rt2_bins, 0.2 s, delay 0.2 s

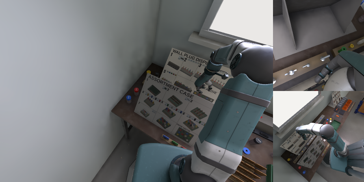R 540 -139 160, -4 -58 -81, -14 81 -57, 17, tips 15 24 124, 16 69 126, 6 44 74. Base. Camera 11 189 789, 56 12 -82, 21 -98 0

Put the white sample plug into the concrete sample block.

0 134 159 127 137 141 172 208 128 128 128 128 128 128 128 128 128 128 128 128
